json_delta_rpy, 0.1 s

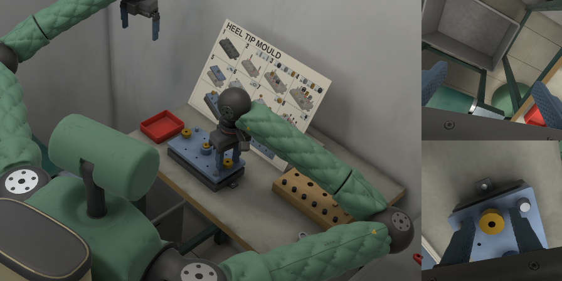R 549 -39 70, 0 1 -100, -92 39 0, 45. L 797 453 189, 0 0 -100, 0 -100 0, 110. Camera -594 -631 1283, 65 37 -66, 54 -84 6

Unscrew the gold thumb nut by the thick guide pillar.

{"right": {"position": {"x": 0.5, "y": 0.0, "z": 0.7}, "grip": 0.38}}
